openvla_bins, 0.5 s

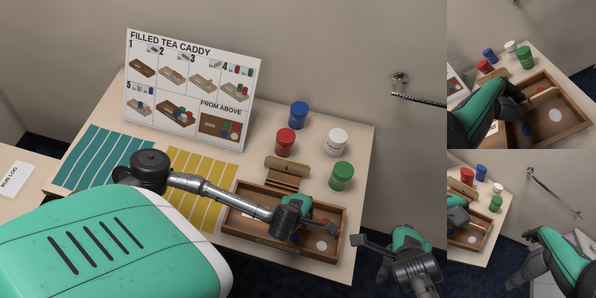R 363 236 900, 0 57 82, 51 -71 49, 96, tips 15 -12 123, 21 106 124, 4 106 125, -13 107 122, -28 104 102. L 222 197 1109, 23 60 77, -30 79 -53, 1, tips 15 -39 125, 23 -55 126, 6 -55 126, -10 -42 57, -22 -41 52. Base. Camera 1072, 0 -57 -82

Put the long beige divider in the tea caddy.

128 128 128 128 128 128 255 128 128 128 128 128 128 128 128 128 128 128 128 128 128 128 128 128 128 128 128 128 22 127 139 130 129 121 129 128 122 129 128 128 128 128 128 128 128 128 128
